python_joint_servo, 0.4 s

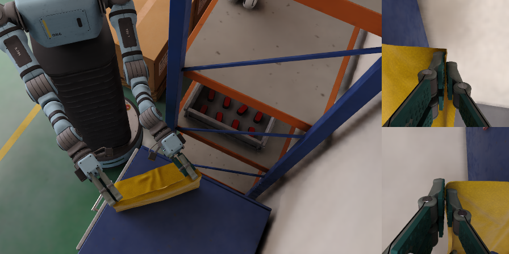R joints 72 -16 34 12 -26 74, 760 8 1301, 92 36 -14, -13 -5 -99, 1. L joints 64 -3 50 -34 -43 121, 756 264 1271, 92 33 -22, 20 8 98, 1. Torso joints 484. Camera 1025 68 2367, -36 21 -91, 33 94 8
right.servo_j([1.254, -0.276, 0.601, 0.212, -0.452, 1.286])
right.gripper.move(0.001)
left.servo_j([1.116, -0.053, 0.877, -0.598, -0.743, 2.106])
left.gripper.move(0.001)
torso.move(0.484)

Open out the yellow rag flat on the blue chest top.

right.servo_j([1.258, -0.279, 0.478, 0.200, -0.311, 1.294])
right.gripper.move(0.000)
left.servo_j([1.093, -0.053, 0.851, -0.611, -0.709, 2.126])
left.gripper.move(0.000)
